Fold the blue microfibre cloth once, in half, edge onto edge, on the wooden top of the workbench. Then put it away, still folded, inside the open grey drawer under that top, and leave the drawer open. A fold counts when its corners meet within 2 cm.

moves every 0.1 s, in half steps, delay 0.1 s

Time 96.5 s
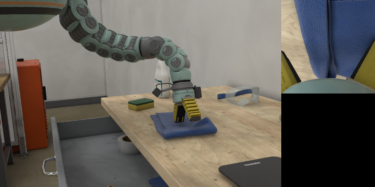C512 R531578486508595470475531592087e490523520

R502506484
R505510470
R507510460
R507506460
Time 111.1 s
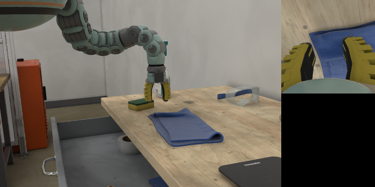C512 R511568536501600500599499512042e473517553

hold
hold
R505498452500486500496e519496476
R510496404500474500500e537494451
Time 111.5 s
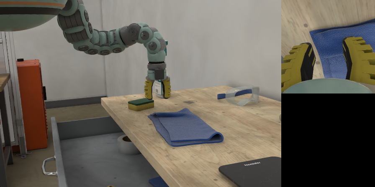C512 R511567534500600500599500516042e474517551

R515494376500466500500e548494431
R515496378500464502493e548496423
R515496378500464502500e546496413
R515498378500464500495e540496407
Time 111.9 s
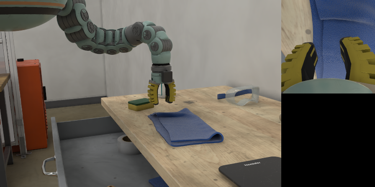C512 R514567509499600500592500539035e484516536

R517498382500462500500e534494403
R517500380500462498500e526492395
R515510382500466498500
R515522388500470498500
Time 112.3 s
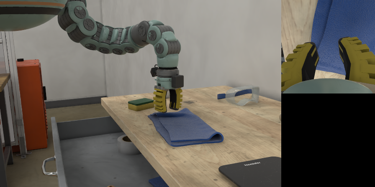C512 R518567484500600500579500562032e490515514

R510532402500476500500
R508532422500482500500
R505520454500490498500
R502506484
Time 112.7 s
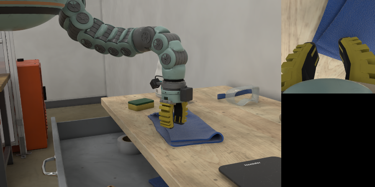C512 R519573467499600500569501572032e489516495

hold
hold
hold
hold
R504516496
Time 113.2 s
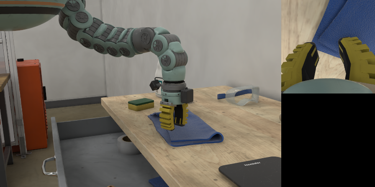C512 R519573468500600500569500572032e489516495

R506530494
R504536492
R504532496
R502528498
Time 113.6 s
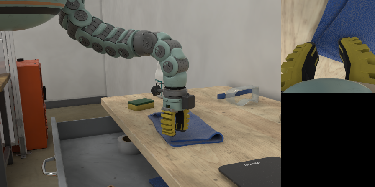C512 R520579466500600500569501572032e488518490

R498522500
R500512500
R500504500502500498497e502522510
Re502522510
